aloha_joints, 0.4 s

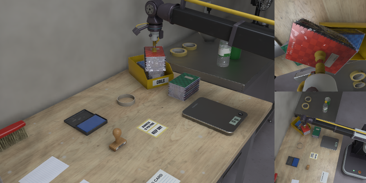R joints 89 97 184 236 0 -97 -79, 66 -894 192, 0 0 -100, -17 -99 0, 0. Torso joints 655. Camera 997 -193 636, -66 -57 -49, -65 76 -2
[1.553, 1.694, 0.184, 0.236, 0.001, -1.694, -1.386, 0.00, 0.655]

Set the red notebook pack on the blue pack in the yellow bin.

[1.605, 1.687, 0.211, 0.262, 0.001, -1.688, -1.746, 0.00, 0.655]
